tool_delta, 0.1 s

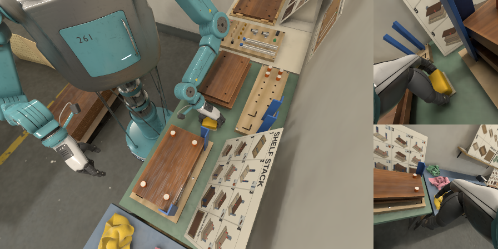R -323 586 169, 22 97 11, 40 1 -92, 47, tips 16 4 125, 16 89 125, 6 44 74. L 61 782 397, 4 100 -1, -97 4 25, 62, tips 15 -4 124, 24 -81 125, 6 -81 126. Base. Camera 808, -6 89 45, 100 6 0

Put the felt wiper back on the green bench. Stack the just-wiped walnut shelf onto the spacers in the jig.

R500500500500500500499t500500500i501500500m500500500 L500500500500500500492t500499500i500501500m500501500 B500500500
